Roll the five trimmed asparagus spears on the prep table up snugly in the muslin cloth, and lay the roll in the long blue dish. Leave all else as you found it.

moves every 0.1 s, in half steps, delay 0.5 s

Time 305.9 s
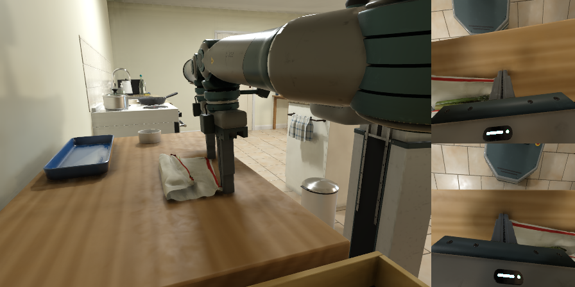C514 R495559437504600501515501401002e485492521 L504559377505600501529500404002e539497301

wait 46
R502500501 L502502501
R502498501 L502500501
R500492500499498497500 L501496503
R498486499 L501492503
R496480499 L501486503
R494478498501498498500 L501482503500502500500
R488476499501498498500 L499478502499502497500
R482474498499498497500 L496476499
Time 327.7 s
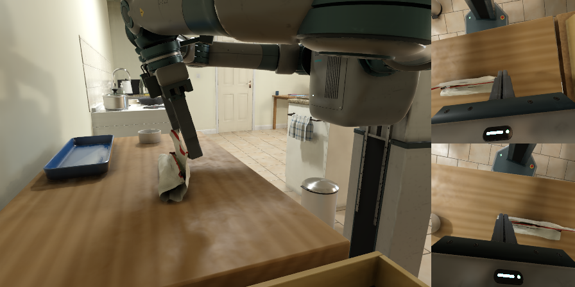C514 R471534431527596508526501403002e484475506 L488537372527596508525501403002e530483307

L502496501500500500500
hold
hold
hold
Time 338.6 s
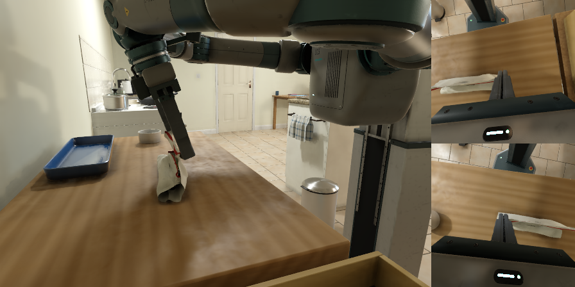C514 R467535430530595509526501403002e484472501 L485537371530595509525501403002e528481308

R483510496502500494500e506500458 L487510498503500492500e481494521
R483510496 L487510498503500492500e482502519
R484514499501500496500 L488510497503500492500e481504521
R486514500502500494500 L487510498502500489500e479506524
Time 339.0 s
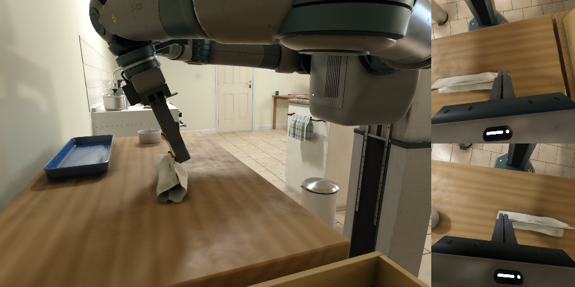C514 R464536429534594510526501403002e484473497 L482539370535593510525501403002e526482311

R488516499 L488512499502500489500
R487516498503500495500 L489512498502500489500
R489518498 L492514497501500491500
R491518499503498495500 L494512498501500491500
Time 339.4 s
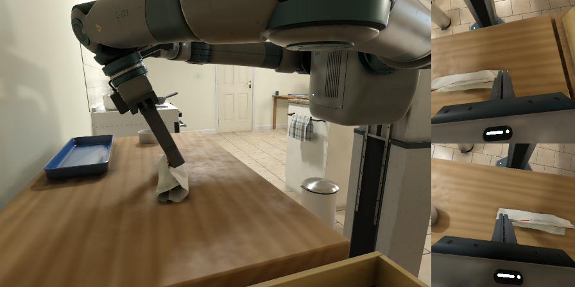C514 R461538428538592511526501403002e485473491 L480541369540591512526501403002e523480313

R492518497501498496500 L494512501501500491500e479496524
R496518499501500496500 L494512501504500491500e479492524
R497518501501500496500 L496512499503500492500
R501514503e508520469 L497510501502500494500e484494521
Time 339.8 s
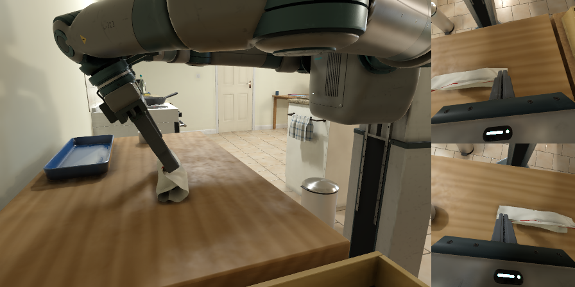C514 R458541428541591512526501403002e485475485 L477543369546588514526501403002e521481316

R502510501501500498500 L498508499501500496500e489494517
Le491496513
hold
R502500504500500500500
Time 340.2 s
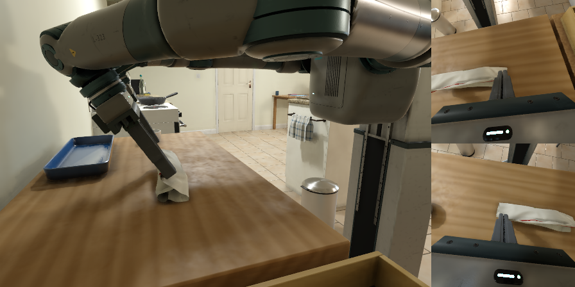C514 R456544427544589513527501404002e487478479 L476545368551585515526501403002e518482320

hold
hold
hold
R505498503
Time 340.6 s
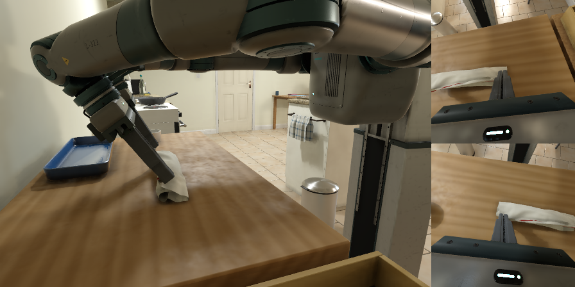C514 R455546427545588514526501404002e487480476 L475547368554583516526502403002e516480322

hold
hold
hold
hold
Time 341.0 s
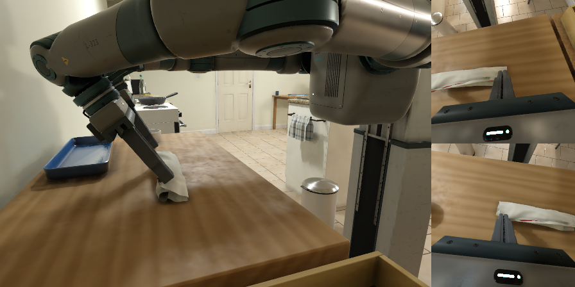C514 R455547427545588514526502404002e488481476 L475547368554583516526502403002e516480322

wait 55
R504498505 L504498501
R503498507 L506498499
hold
hold
L502498501
hold
hold
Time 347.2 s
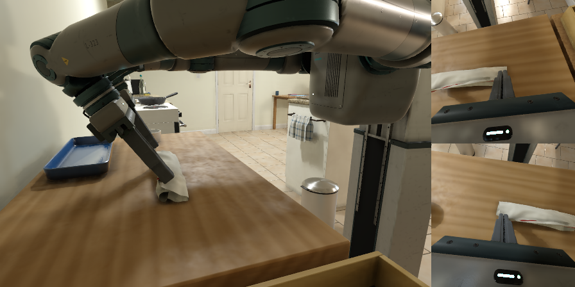C514 R455547427545588514526502404002e488481476 L475547368554583516526502403002e516480322

hold
hold
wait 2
R505498503
hold
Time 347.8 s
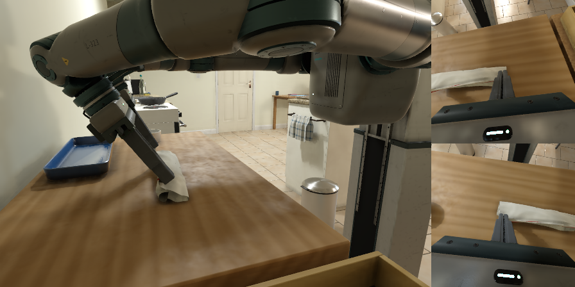C514 R455547427545588514526501404002e487481476 L475547367554583516526502403002e517480321

hold
hold
hold
R504498505
R504498508 L503498499
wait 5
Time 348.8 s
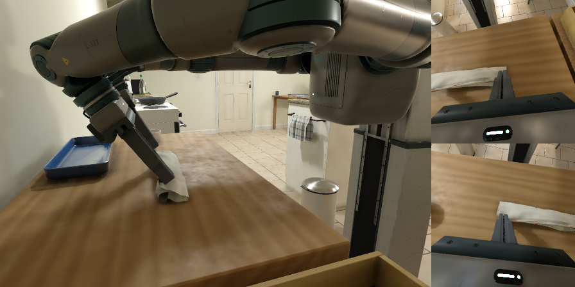C514 R455547427545588514526501404002e487481477 L475547367554583516526502403002e517480321

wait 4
R502498504 L503498499
R501498506 L504496498
hold
hold
R504498505
hold
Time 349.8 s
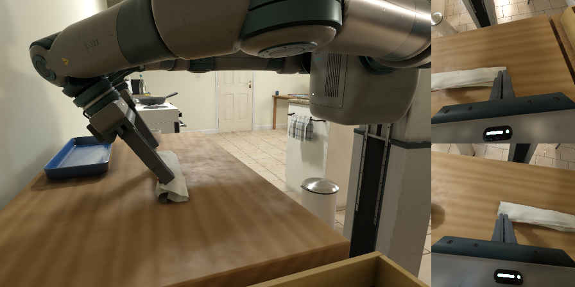C514 R455547428545588514526501404002e487481478 L475547367554583516526502403002e517480321

hold
hold
hold
hold
hold
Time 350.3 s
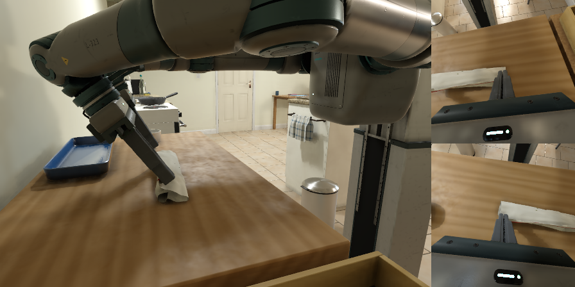C514 R455547428545588514526501404002e487481477 L476547366554583516526502403002e517480321

R504498505 L503498499
R503498507
hold
L504498501
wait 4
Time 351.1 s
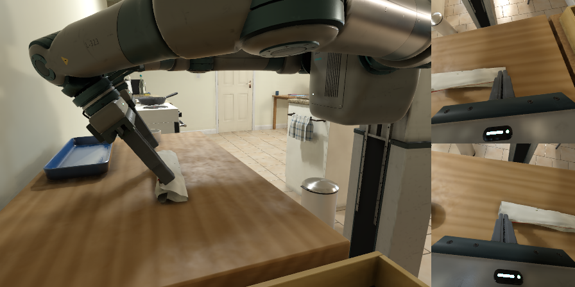C514 R455547428545588514526501404002e487481478 L476547366554583516526502403002e517480321

hold
L502498504
R504498501 L501498506
R507498497 L499498509
R508500496 L499498509
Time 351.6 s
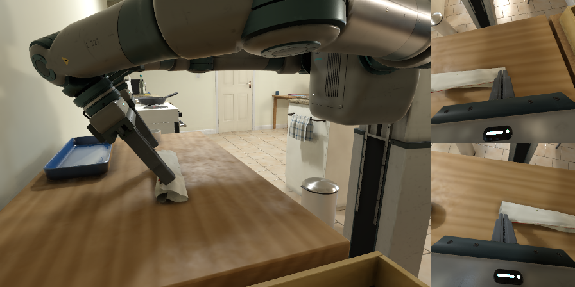C514 R455547428545588514526501404002e487481478 L476547366554583516526502403002e517480320

R505500496 L499498509
R504500498 L502498508
hold
R504498501
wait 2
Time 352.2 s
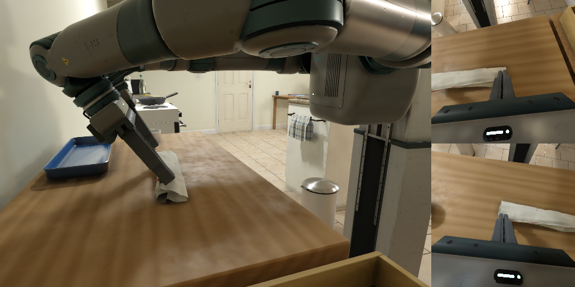C514 R455547428545588514526502404002e487481478 L476547367554583516526502403002e517481321

hold
hold
R507490504499500502500 L503492502499500502500
R508484506499500504500 L505486503499500504500
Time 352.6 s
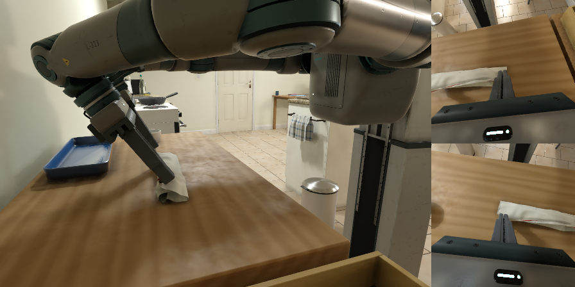C514 R455547427545588514526501404002e487481477 L476548367554583516526502403002e517481321

R512476508497500508500 L508480503497500508500
R516472508496500509500 L511478502498500511500
R519470511496500509500 L512478503497500512500
R522470507496500509500 L513478506497500512500
R523472508496500509500 L513478506497500512500e516478484
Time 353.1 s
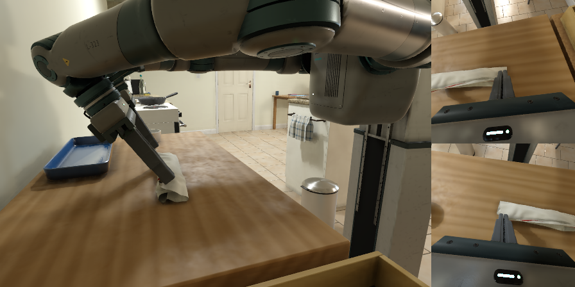C514 R455547427545588514526502404002e487481477 L476547368553583516526502403002e517481321

R525474509496500509500 L516480506497500512500
R527474511496500509500 L516482506497500512500
R527476511496500509500 L517484507497500512500
R527480511497500508500 L517486507497500512500
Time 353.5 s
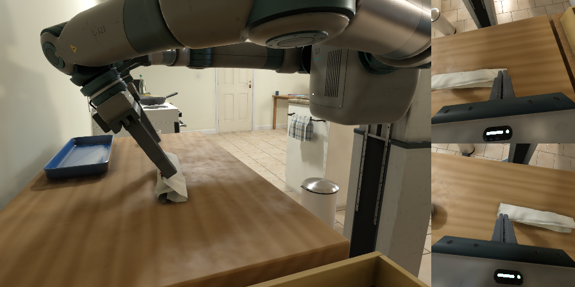C514 R457543428540591513527502404002e486477485 L477544368549586514526501403002e519478318

R527486511497500508500 L519488508497500512500
R529488510496500509500 L519488508497500512500
R532490509496500509500 L522490507497500512500
R532492509496500509500 L523490508497500512500
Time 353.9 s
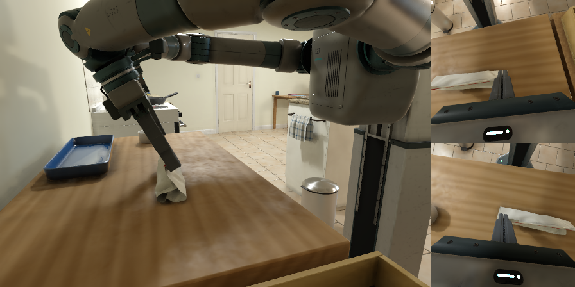C514 R461538429535593511527501404002e484472493 L479541368542590512525501403002e522474315

R534494511496500509500 L526492508497500512500
R532494509498500511500 L528492509497500512500
R532496509497500512500 L529492510497500512500
R532496509495500511500e503486528 L531494511497500512500
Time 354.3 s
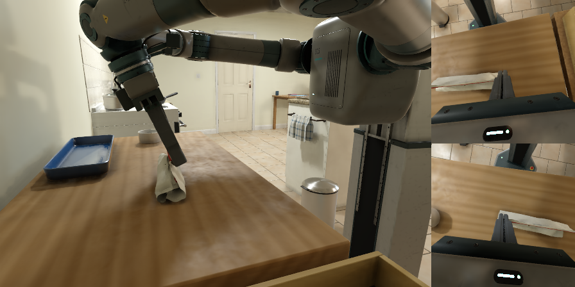C514 R465536430530595509526501404002e484469500 L481540369536593510525501403002e526472311

R534496511496500509500 L531494511497500512500
R533498512497502508500 L531496511497500512500
R533502512497502508500 L529496510497500512500
R531504511497502508500 L531500508498500511500
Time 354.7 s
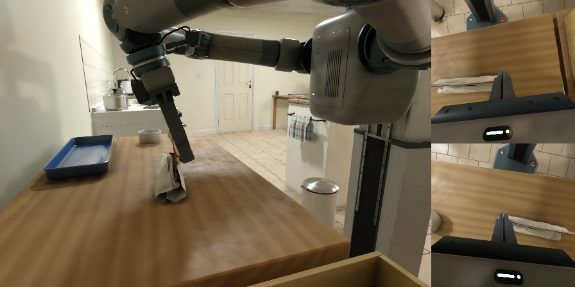C514 R470535432524597507526501404002e484467507 L485539370529595508525501403002e530471308

R531508511 L529502510499500509500
R531512511498500506500 L529506510497500508500e510496492
R529516510498500506500 L528510509497500508500
R529518510497502508500 L526514508497500508500
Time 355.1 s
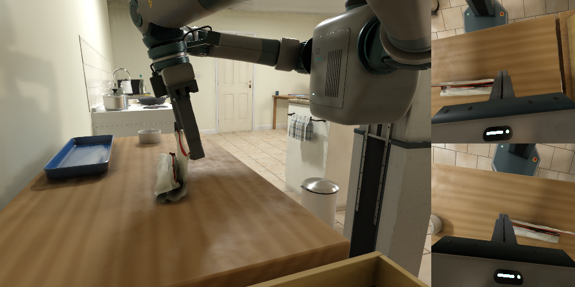C514 R476535433517598505526500403002e485465512 L490538372521598506525500403002e533469305

R529520510498502506500 L526516508497500508500
R529522510498500506500 L528518509497500508500
R528522509498500506500 L527520511499500509500
R525520509498502506500 L523520508499500509500
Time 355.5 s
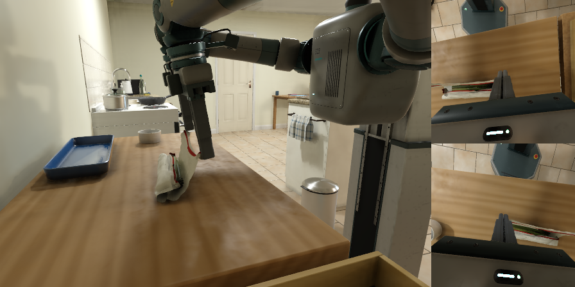C514 R480536435513599504525500403002e485464516 L495539373516599505525501403002e536469303

R525520509497502505500 L522520507497500508500
R525522509 L522520507498500506500
R525524509498502503500 L522520507498500506500
R523524508499502504500 L522524507
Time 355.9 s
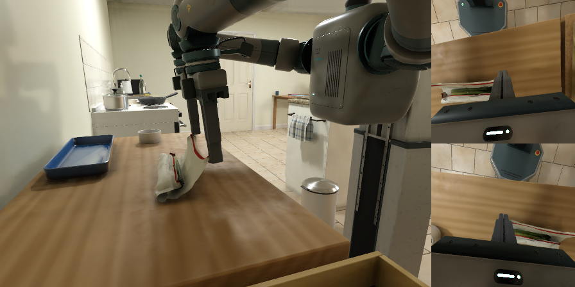C514 R485540436509600503525500403002e486465519 L499541374511599503525500403002e538469301

R524526507499502504500 L520526506499500504500
R522526507499500504500e499510502 L519526508498500503500
R519528508499500504500e499512502 L516526508498500506500
R514528507e499512502 L514526507
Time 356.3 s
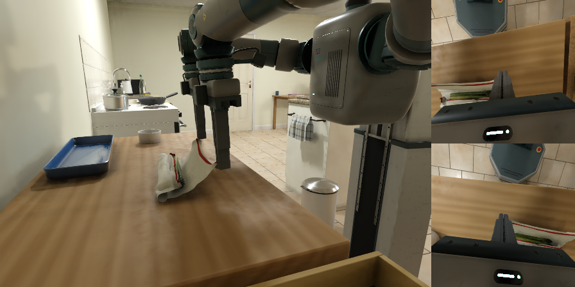C514 R489544437506600501524500403002e486467521 L503545375506600502525500403002e539471300

R514530507498500503500 L514526504
R512528503 L512524503499500502500
R512526503498500503500 L512522503499500502500
R508520503 L509518504498500503500
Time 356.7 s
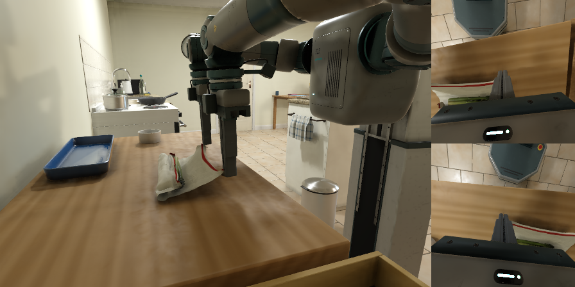C514 R493548438504600501523500403002e485469522 L506550376504600501525500403002e540473299

R505516503 L505514503
hold
hold
hold
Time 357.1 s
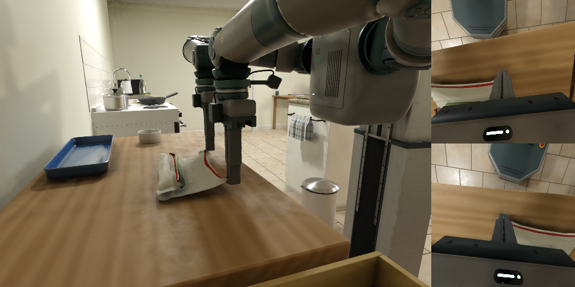C514 R495554439502600500523500403002e485471522 L508554377502600500525500403002e539476299

hold
L503498502
hold
hold
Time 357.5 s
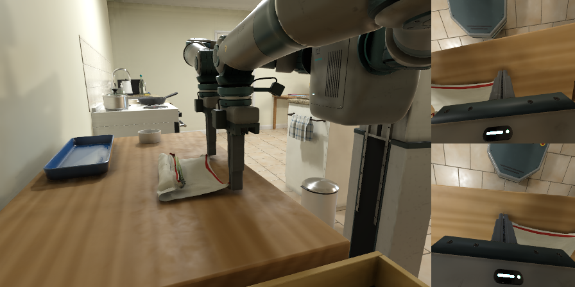C514 R496557439501600500523499403002e485473522 L509557377500600500525499403002e539478300

hold
R501502503500500500514 L503500499500500500514
R499504504500500500510 L504502498500500500510
R499506509 L503500495e503498499
R498502511500500500508 L503500495500500500508e504492498
R499500512 L504498493e508498496
R499498512500500500508 L506498492500500500507e508502496
R499496512 L506496492e508504496
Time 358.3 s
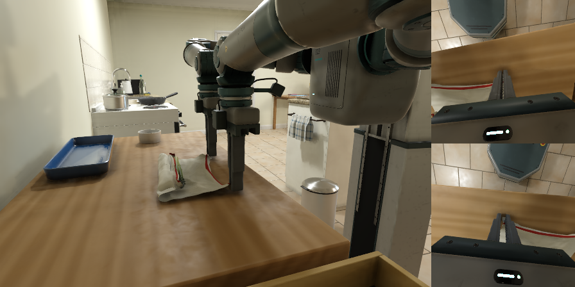C514 R496557439501600500523500403013e485473522 L509558377500600500525500403015e539478299

R499492509 L503492492e506496494
R502488508 L504486498
R504478505499500502503 L502476501500500500503
R505470503 L502470501
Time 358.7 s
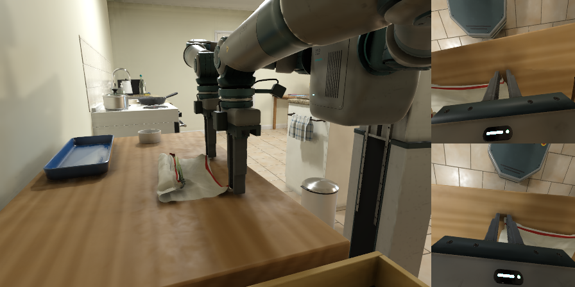C514 R495558441501600500523500403027e485474523 L509558376500600500525500403027e540477299

R501462503 L501462503
R493462500 L494462501
R485464497 L486464500500502500500
R474466492 L473466497
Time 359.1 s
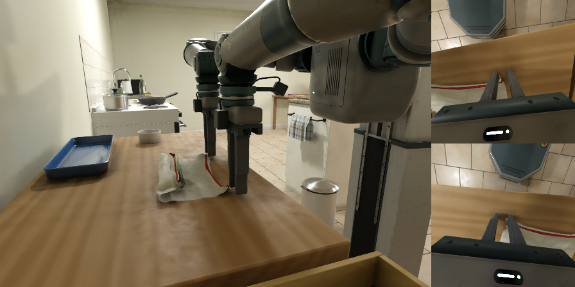C514 R495557442501600500523500403030e485472525 L510557375501600500525500403030e542477298

R466468487 L463468497500504500500
R457472486 L456472497
R455478484 L452476499499504502500
R452484485 L451482498
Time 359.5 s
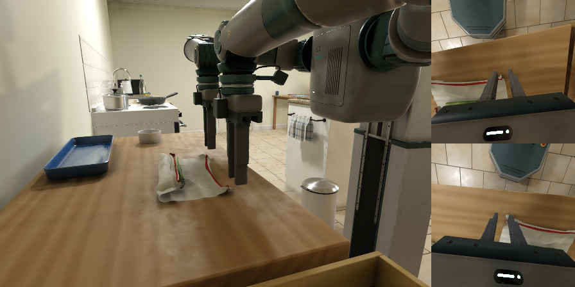C514 R494551442500600499523499403030e486469526 L509551375500600500525500403030e542474297

R454490486 L451488498499504502500
R456494487500502500500 L452492497
R458496487 L453496495
R460498485 L453498498500502500500e482494517
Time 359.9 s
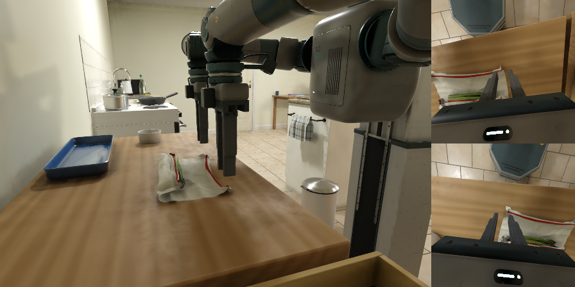C514 R488546440501600500523499403030e486466524 L503546374501600500523500403030e541472298

R460500485e498504474 L453500498
R461502486499502502500e498502474 L457500500
R464500486e497502476 L460500499499502502500
R472502488 L468502501
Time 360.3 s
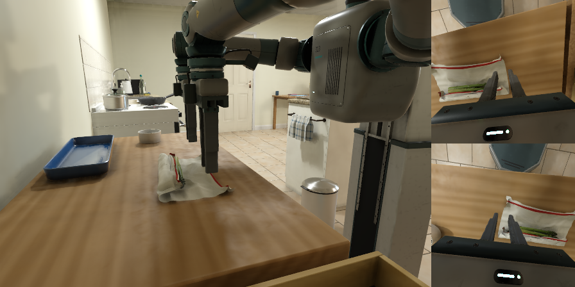C514 R480545437501600500522499403030e486466522 L494544373500600500522500402030e538471300

R479502491 L477502499
R486500496 L487500501
hold
R499498502
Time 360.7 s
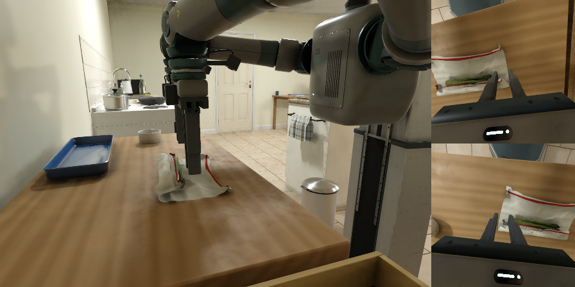C514 R473545434501600500522500402030e485467518 L486545372501600500521500402030e535470303

hold
hold
R501502503500502500497 L502502504500500500496
R498506503500502500504 L503504507500500500493
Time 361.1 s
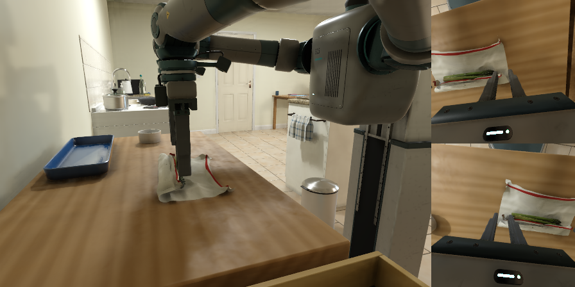C514 R469545432501600500521499402030e485468516 L482545372500600500520500402030e533470305

R497512505500500500504 L503508509500500500494
R497514505500500500490 L503512509500500500493
R497518505500500500495 L504516508500500500495
R498518503 L504516505
R501520503 L505516503
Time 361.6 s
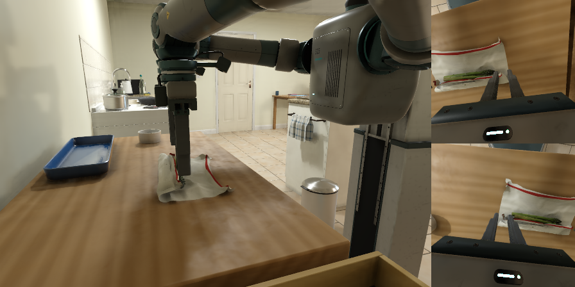C514 R469546432501600499521499402024e485468515 L482546372500600500520500402023e533470305

R502520501 L503518502
R502520501 L503518502
R501518503 L501518503
R501514503 L501514503
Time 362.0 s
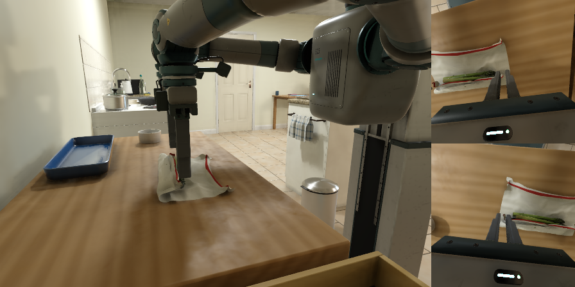C514 R468548433501600500521499402016e485469516 L482548373500600500520500402015e533471305

R501512503 L501510503
L503504502
hold
hold
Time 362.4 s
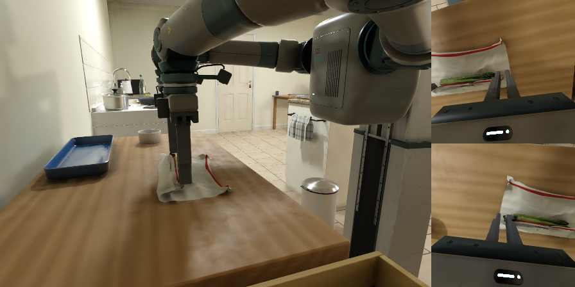C514 R468552432501600500521500402016e484472515 L482551373500600500520500402015e532473305

R503498502
R503498502500500500494 L501498503500500500494
hold
R502498501500500500494
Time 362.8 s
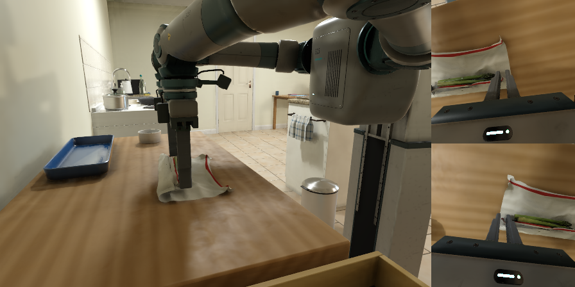C514 R468554433501600500521500402016e484473515 L482553373500600500520500402015e532474305

hold
R502498501500500500497 L502498501500500500497
hold
L502498501500500500497
hold
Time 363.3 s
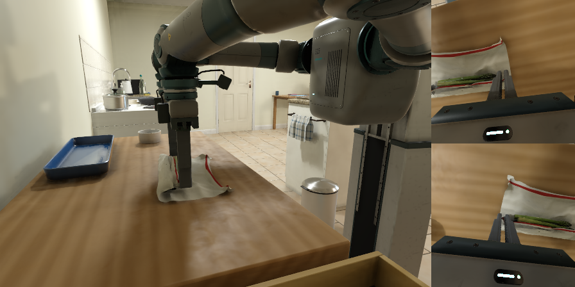C514 R468554433501600500521500402010e484473515 L482553373500600500520500402008e532474305

hold
L503496502499500502504
hold
hold
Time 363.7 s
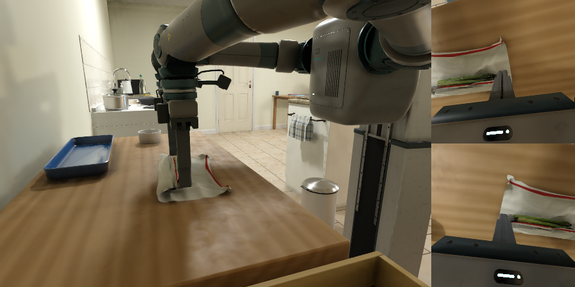C514 R468554432501600500521500402000e484473515 L482553373501600500520500402002e532474305

L502498501
hold
hold
hold
hold
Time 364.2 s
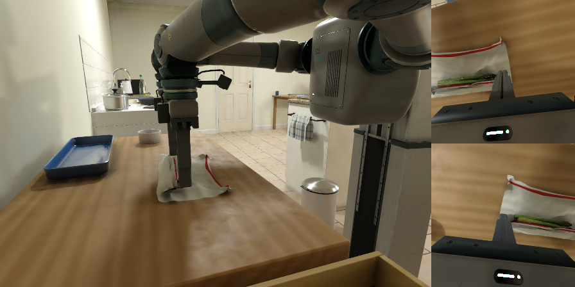C514 R468554432501600500521500402000e484473515 L482553373500600500520500402001e532474305

R502498504
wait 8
R502492501499500502508
R504486501499500502517
R504478501
R506474502500500500509
R504474501
R504476501500500500504
